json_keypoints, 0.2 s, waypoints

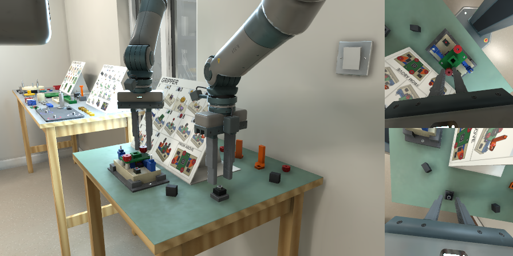R 446 -269 60, 0 0 -100, 100 4 0, 40. L 364 -3 85, 0 0 -100, -82 57 0, 24. Base. Camera -1 -801 367, 55 80 -25, 83 -56 0
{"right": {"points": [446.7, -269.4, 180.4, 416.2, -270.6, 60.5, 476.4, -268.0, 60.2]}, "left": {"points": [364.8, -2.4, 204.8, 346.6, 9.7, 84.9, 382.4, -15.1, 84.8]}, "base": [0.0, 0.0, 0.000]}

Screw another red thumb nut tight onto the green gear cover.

{"right": {"points": [446.6, -269.2, 180.4, 416.3, -270.5, 60.5, 476.6, -268.1, 60.4]}, "left": {"points": [364.9, -2.3, 204.0, 358.0, 16.2, 84.0, 372.9, -20.2, 84.0]}, "base": [-0.3, 0.4, 0.000]}
